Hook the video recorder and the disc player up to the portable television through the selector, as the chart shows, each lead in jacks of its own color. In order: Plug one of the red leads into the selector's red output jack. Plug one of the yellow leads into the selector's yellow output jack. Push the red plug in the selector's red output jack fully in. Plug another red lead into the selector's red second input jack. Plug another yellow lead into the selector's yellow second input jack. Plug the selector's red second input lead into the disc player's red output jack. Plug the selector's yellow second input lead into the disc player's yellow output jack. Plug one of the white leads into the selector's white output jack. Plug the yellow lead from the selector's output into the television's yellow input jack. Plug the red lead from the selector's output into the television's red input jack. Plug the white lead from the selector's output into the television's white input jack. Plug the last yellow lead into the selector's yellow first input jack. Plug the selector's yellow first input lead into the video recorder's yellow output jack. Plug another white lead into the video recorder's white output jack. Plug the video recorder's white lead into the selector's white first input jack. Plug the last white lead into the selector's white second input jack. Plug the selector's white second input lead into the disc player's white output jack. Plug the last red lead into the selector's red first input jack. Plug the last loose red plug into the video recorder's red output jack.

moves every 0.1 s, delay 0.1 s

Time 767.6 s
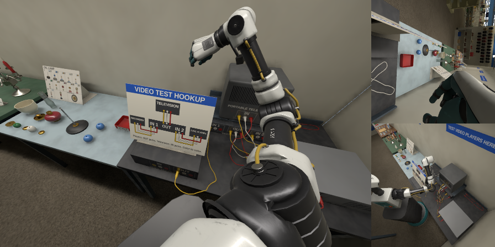C546 R513556398485572567406510468011t514529624i515565626m506544574r490540566l479539560e577569328 E462545

B503489513
B503489513
B503490512
B503490511
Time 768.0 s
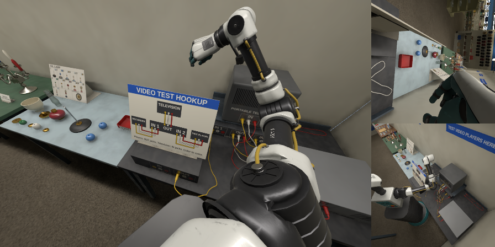C546 R513557398485572567406509468011t514529624i515565626m506544574r490540566l479539560e577569327 E462545

B503491511
B503491511
B503492510
B502493508
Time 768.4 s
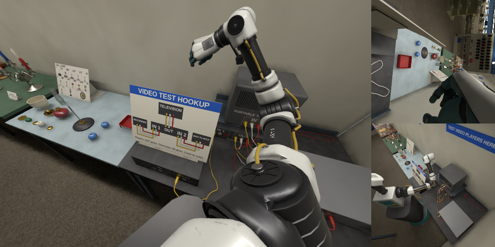C546 R513557398485572567406509468011t514529624i515565626m506544574r490540566l479539560e577569327 E462545

B502494508
B502494507
B501494506
B501495505
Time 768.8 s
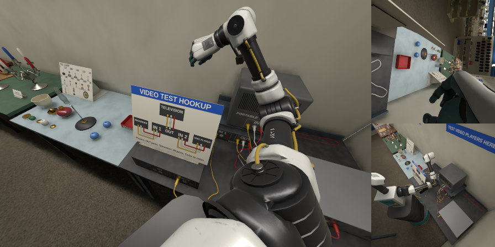C546 R513557398485572567406509468011t514529624i515565626m506544574r490540566l479539560e577569328 E462545

B501497504
B501498503
hold
hold
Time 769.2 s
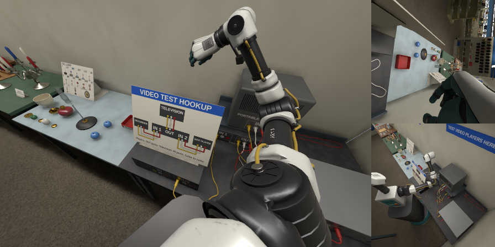C546 R513557398485572567406509468011t514529624i515565626m506544574r490540566l479539560e577569327 E462545

hold
hold
hold
hold
hold
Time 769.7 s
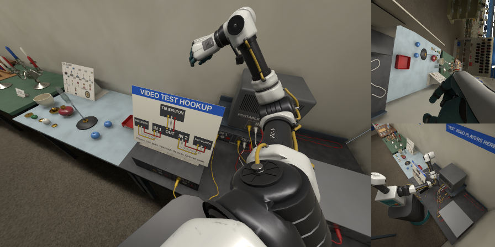C546 R513557398484572567406509468011t514529624i515565626m506544574r490540566l479539560e577569328 E462545

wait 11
R497506500499499500500
R495515502498498499500
R492525503497497499500
R491531503496497499500
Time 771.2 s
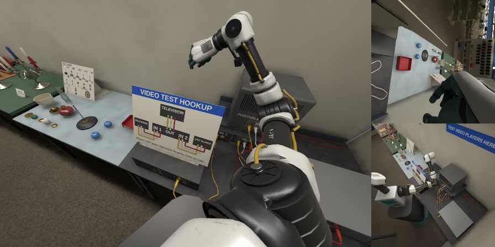C546 R512561399484574566406509466011t514529624i515565626m506544574r490540566l479539560e577570328 E462545

R491536502495497499500
R491538501495496499500
R492539502495496499500
R493540502496496500500
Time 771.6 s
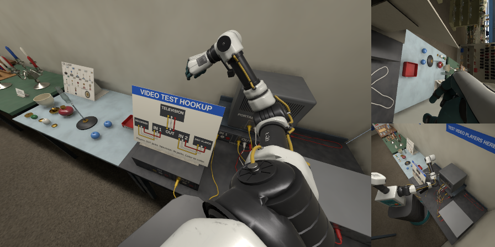C546 R509576400482578560408508461011t514529624i515565626m506544574r490540566l479539560e575576327 E462545

R494539502496497500500
R494539501496497500500
R495539500497498501500
R495540500497498501500
